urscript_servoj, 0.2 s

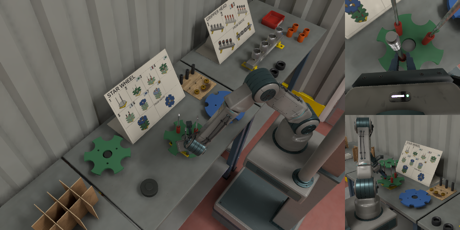R joints -54 38 4 110 -55 49 134, 432 333 79, 49 -32 -81, -55 -84 0, 18. Torso joints 557. Base. Camera -12 969 1308, 38 -47 -80, -76 -65 1
servoj([-0.9439, 0.6584, 0.0635, 1.9146, -0.9628, 0.8494, 2.3370])
rq_move(212)
set_torso([0.557])
set_base([0.000, 0.000, 0.0000])

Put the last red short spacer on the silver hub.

rq_move(157)
set_base([0.000, 0.000, 0.0001])
